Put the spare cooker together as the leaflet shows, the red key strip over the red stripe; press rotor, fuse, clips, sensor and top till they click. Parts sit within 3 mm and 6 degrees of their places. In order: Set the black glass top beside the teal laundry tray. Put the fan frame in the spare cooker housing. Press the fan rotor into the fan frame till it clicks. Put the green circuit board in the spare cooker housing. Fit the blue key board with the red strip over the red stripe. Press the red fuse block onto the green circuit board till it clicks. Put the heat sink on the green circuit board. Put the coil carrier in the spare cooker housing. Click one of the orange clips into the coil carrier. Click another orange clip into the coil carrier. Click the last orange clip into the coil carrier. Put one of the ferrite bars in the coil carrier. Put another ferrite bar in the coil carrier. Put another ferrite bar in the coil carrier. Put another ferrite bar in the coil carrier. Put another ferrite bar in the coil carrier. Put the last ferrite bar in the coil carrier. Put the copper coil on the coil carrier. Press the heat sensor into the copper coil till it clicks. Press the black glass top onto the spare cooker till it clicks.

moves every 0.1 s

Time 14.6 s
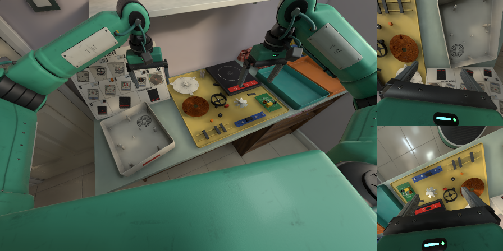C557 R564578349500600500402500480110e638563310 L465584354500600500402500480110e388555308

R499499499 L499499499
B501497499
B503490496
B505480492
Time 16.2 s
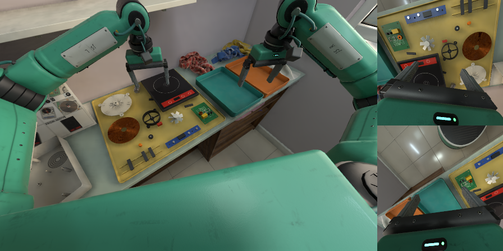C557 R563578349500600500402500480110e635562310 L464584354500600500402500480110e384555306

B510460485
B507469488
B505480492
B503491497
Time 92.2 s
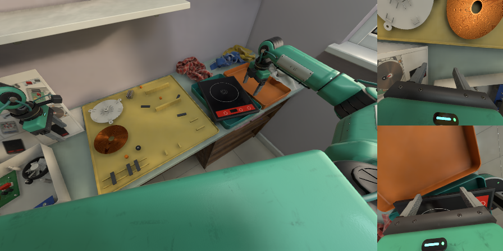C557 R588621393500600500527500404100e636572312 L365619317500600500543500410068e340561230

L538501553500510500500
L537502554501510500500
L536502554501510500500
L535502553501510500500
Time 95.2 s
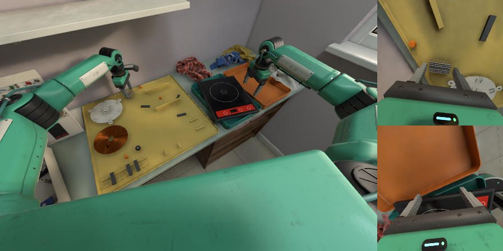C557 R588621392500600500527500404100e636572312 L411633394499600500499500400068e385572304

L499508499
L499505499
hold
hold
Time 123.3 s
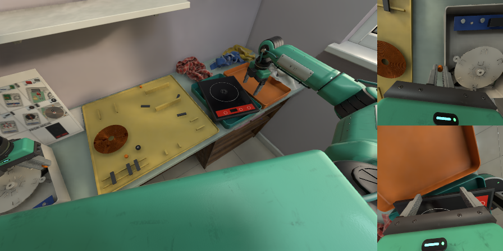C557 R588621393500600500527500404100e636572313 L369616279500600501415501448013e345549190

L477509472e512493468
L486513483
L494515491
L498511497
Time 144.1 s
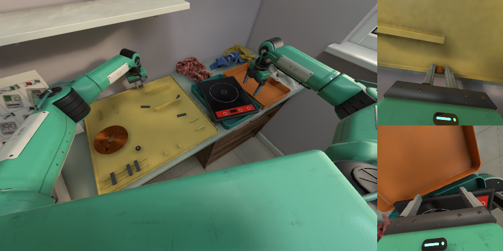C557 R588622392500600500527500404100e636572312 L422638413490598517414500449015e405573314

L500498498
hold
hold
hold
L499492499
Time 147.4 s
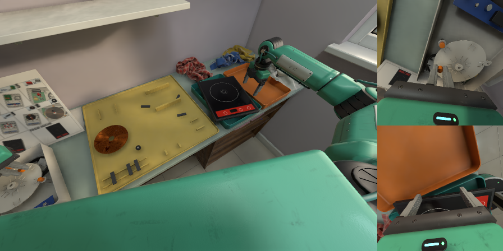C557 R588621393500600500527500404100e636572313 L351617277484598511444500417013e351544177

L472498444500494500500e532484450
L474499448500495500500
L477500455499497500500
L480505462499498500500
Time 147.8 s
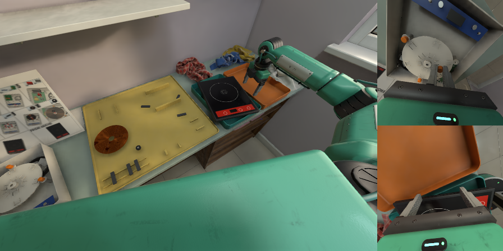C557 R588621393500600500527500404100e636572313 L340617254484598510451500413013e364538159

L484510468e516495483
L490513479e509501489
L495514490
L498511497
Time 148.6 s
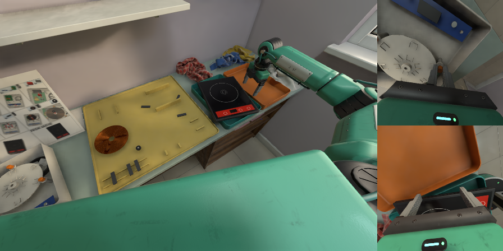C557 R588622393500600500527500404100e636572313 L334625242484598509452500412013e368538155

hold
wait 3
L501499500
L502499500
hold
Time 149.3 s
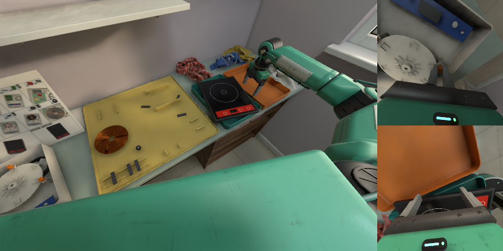C557 R588622393500600500527500404100e636572313 L334625243484598509452500412013e368538155

hold
hold
L499500500
L498501500
L498502500
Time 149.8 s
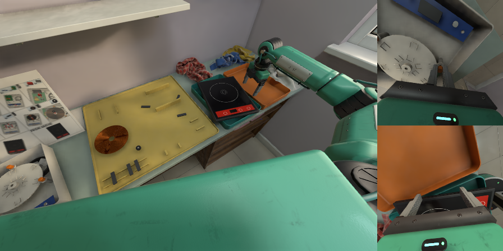C557 R588622393500600500527500404100e635572313 L334625243484598509452500412013e367538155

L499502500
L500502499
L500503499
L500503499
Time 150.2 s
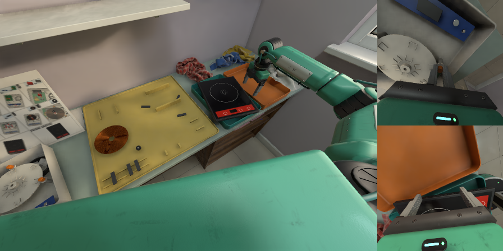C557 R588622393500600500527500404100e635572313 L333627243484598509452500412013e367538156

L501503499
L501503499
L501503499
L501503499
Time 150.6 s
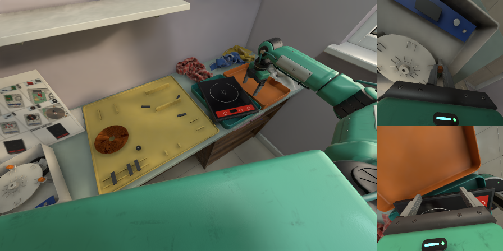C557 R588622393500600500527500404100e636572313 L333628243484598509452500412013e367538156

L501503499
L502504499
L502506499
hold
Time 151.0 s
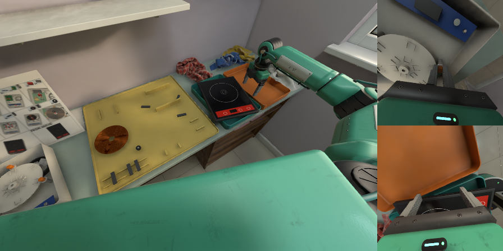C557 R588622393500600500527500404100e635572313 L333628243483598509452500412013e366538156

L500500499500500500500
L501500499500500499500
hold
hold
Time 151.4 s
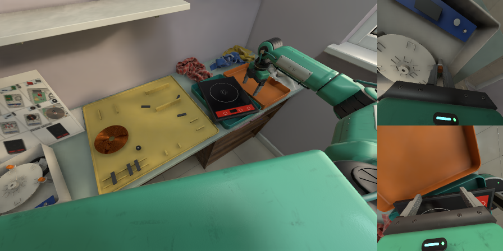C557 R588622393500600500527500404100e636572313 L333628243484598509452500412013e367538156

hold
hold
L502500499500500500514
L502500499500500500507
L502500500500501499500
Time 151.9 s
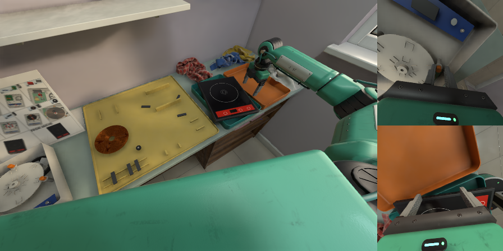C557 R588622393500600500527500404100e636572313 L333628243483598510452500412022e367538156

hold
L501499499
L501493499
L502485500
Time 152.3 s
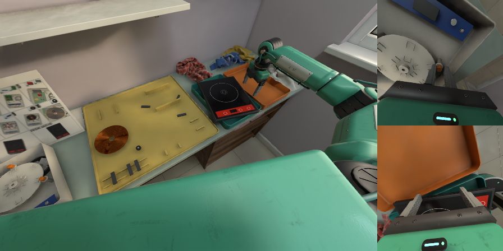C557 R588622393500600500527500404100e636572313 L333626243484598509451500413020e367537156

L504479503
L509478509499500499503
L520483523499499498500e487505514
L530490536499497498500e477510524
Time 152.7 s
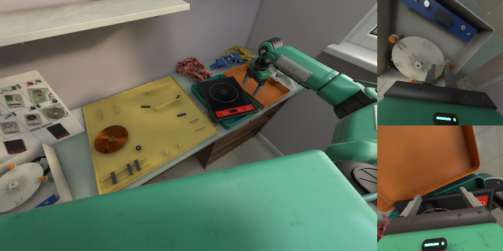C557 R588622393500600500527500404100e635572313 L339619250486599508453500412023e366537157

L535496544499496498500e470512535
L539499548499495498500e466515544
L541501548499494498500e466519551
L541501548500493498500
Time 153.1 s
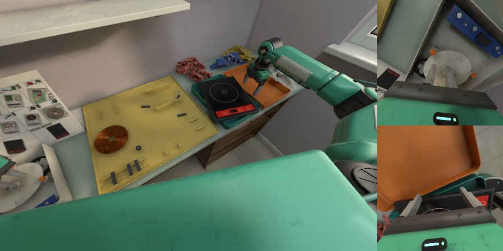C557 R588622393500600500527500404100e636572313 L356618271488599505460500408023e352544175

L541502548500494498500
L541503548499494498500
L541503548499494498500
L541503548500494498500
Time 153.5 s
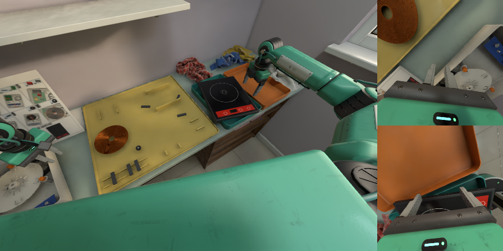C557 R588622393500600500527500404100e636572313 L374620293490599503469500405023e341554203

L540502548500494498500
L540501548500494498500e499519572
L540501548500494498500
L540501548500494498500
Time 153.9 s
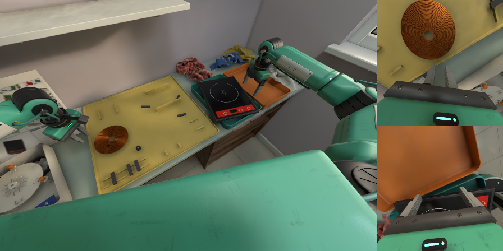C557 R588622393500600500527500404100e636572312 L391621314493600501478500402023e340562234

L541502548500494497500
L540502549500494498500
L540502549501494498500
L541502549501494498500
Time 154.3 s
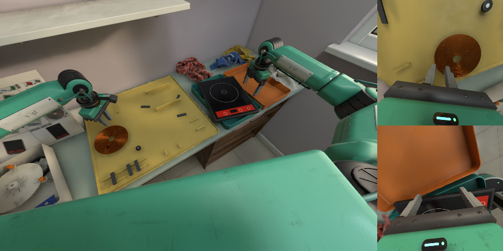C557 R588622392500600500527500404100e636572312 L409622336496600500487500401023e349569262

L541502549501494498500
L540502550501494498500
L539501548501494498500
L538501546501494498500
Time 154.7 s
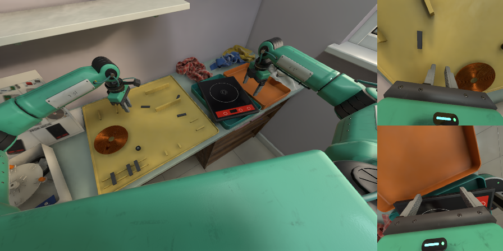C557 R588622392500600500527500404100e636572312 L426623357499600499497499400023e364573285

L532503540501496498500
L526507533501498498500
L518513525501499499500
L512518517
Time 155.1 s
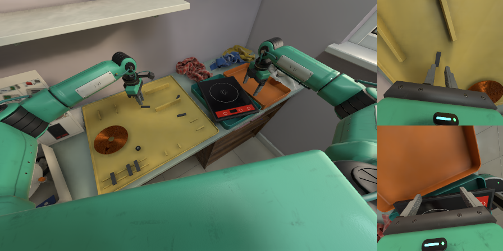C557 R588622392500600500527500404100e636572312 L437627371501600499500499400023e377575298

L506518508
L501514501
L498507499
hold
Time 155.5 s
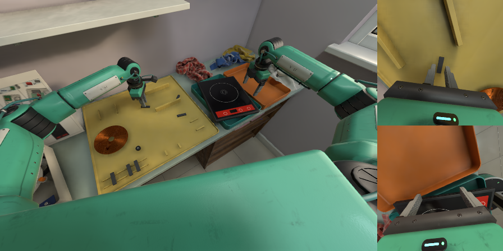C557 R588622392500600500527500404100e636572312 L438633372501600500500500400023e380577299

hold
hold
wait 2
L498499498
hold
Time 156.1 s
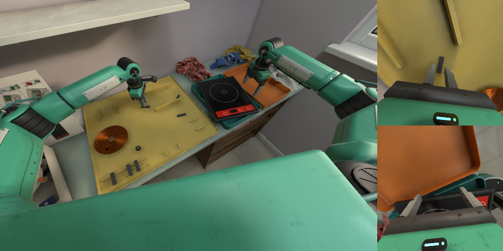C557 R588622392500600500527500404100e636572312 L438633372501600500500500400023e379577299

hold
hold
L500503499
L500507499
L499510499
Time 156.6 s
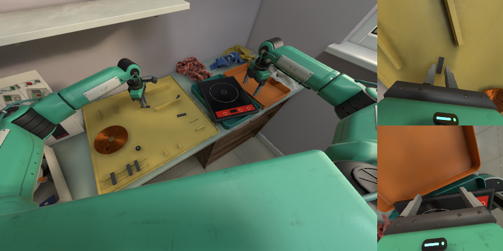C557 R588622392500600500527500404100e636572312 L438634372501600500500500400023e380578299

L499511499
L499508499
L500504499
L500501499
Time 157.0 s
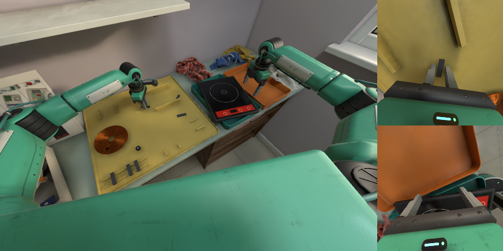C557 R588622392500600500527500404100e636572312 L438638372501600500500500400023e380580299

hold
L499499499500499500476
hold
hold
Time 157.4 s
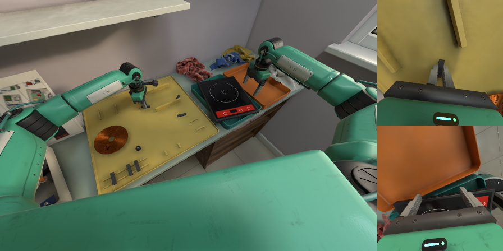C557 R588622392500600500527500404100e636572312 L438638372501600500501500400012e380580299

hold
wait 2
L499491499
L499482499
L498474498
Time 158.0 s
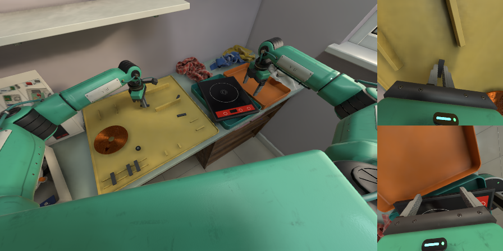C557 R588622392500600500527500404100e636572312 L438635372501600500501500400012e380578299

L495471494
L486474484500499500500
L476480472500497500500
L466488460500492500500
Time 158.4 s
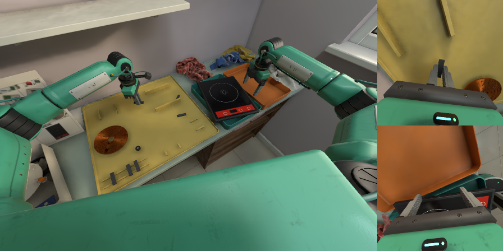C557 R588622392499600500527500404100e635572312 L434625368500600500502500400012e372574294

L460493452500486500500
L457496449499483500500
L456497449499483500500e462494448
L456497449499483499500e466491446
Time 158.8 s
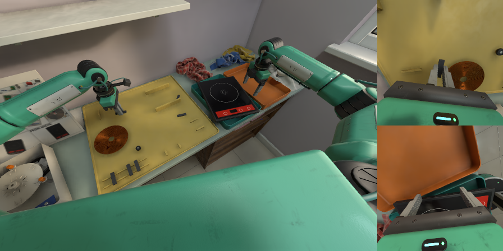C557 R588622392500600500527500404100e636572312 L415622345500600501525501403012e355572273

L457497449499482499500
L457498449499483500500
L457498449499483500500
L457497450500483500500
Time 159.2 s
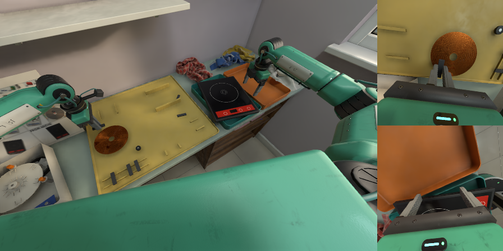C557 R588622392500600500527500404100e636572312 L399621326501600501546500411012e343568246

L456496450500483500500
L456497449499483500500
L457498450499483500500
L457498450500483500500
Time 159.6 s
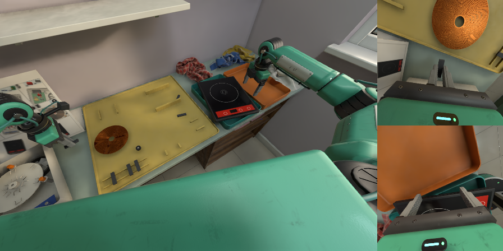C557 R588622393500600500527500404100e636572312 L377620302501600501570500429012e340559216

L458496450500483500500
L458495450499483500500
L458496450499483500500e517476445
L457497450500483501500e520480447
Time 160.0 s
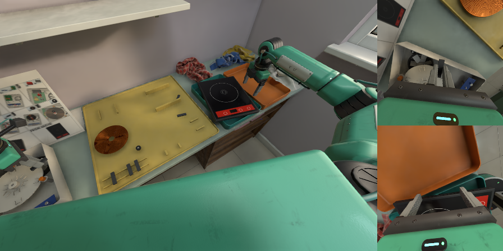C557 R588622393500600500527500404100e636573313 L361619283501600501584500446012e345547189

L458498451500483501500
L462499455500485500500
L467501460500489500500
L473504467500494501500
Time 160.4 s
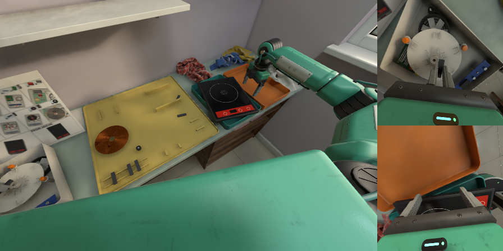C557 R588622393500600500527500404100e636573313 L344619263500600501594500467012e355540172

L479510473
L487515484
L495517494
L499512499e497505504
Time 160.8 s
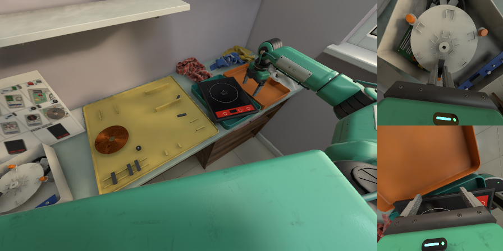C557 R588622393500600500527500404100e636573313 L336624254500600501596500471012e357538169

L500506500500500500500
L501502499
L501501499
hold
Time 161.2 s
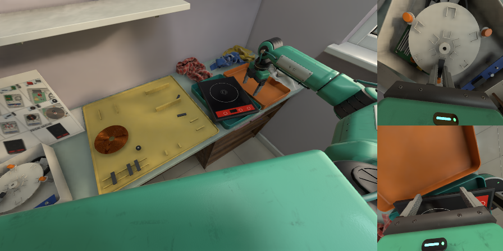C557 R588622393500600500527500404100e636572313 L336627254500600501596500471012e356538169

hold
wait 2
L501499499
L502499499
hold
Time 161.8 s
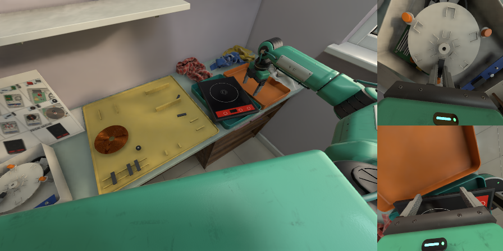C557 R588622393500600500527500404100e636572313 L336627254500600501596500471012e357538169

hold
hold
L501500500500499500500
L502500501500498500500
L502501501
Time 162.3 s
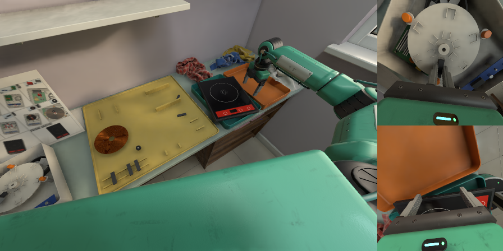C557 R588622393500600500527500404100e636572313 L337627254500600501596500472012e356538169

L501502500
L500503499
L500503499
L500502500
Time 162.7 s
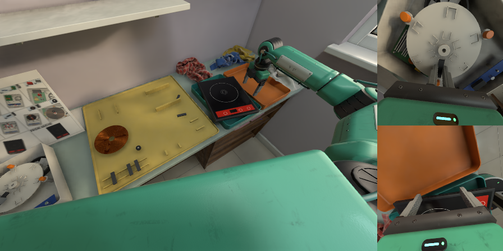C557 R588622393500600500527500404100e636572313 L336628254500600501596500472012e356538170

hold
L501501500
hold
hold
L500499499
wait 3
L501500499500500500514
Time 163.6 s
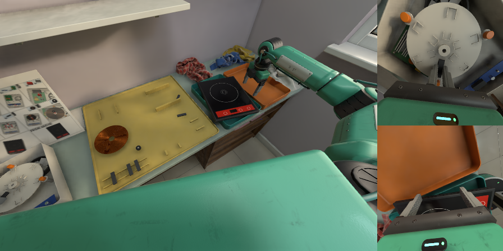C557 R588622393500600500527500404100e636572313 L336629254500600501596500472012e356538170

L501500499500500500507
hold
L500499500
hold
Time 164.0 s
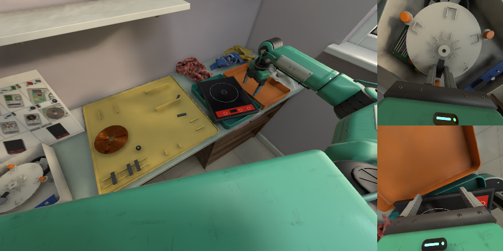C557 R588622393500600500527500404100e636572313 L336629254500600501596500472019e356538170

L500493499
L501486499
L505480501
L510477505500500500504
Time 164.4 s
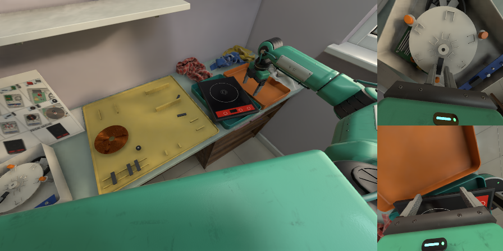C557 R588622393500600500527500404100e636572313 L337624255500600501596500472019e357537169

L523481514500501500500
L538487524500504500500e490508514
L548494531500507500500e484513524
L552499534500509500500e480515533
